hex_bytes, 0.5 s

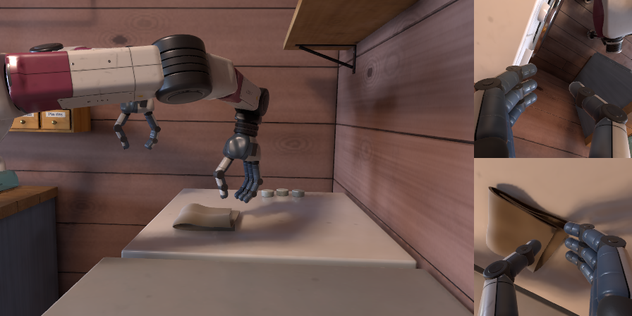R -4 199 926, -17 98 -8, 87 19 46, 32, tips 0 -26 145, 23 24 146, 0 24 147, -23 25 147. L -284 92 1084, 0 100 -1, -93 0 -36, 45, tips 0 32 145, 23 -30 147, 0 -30 147, -23 -30 147. Camera 262, 0 12 99, 100 -2 0

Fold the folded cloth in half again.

71D80186183791DE26BF2800800800800800800800800800800800800800800800800800800A35800800800800800800800800800800800800
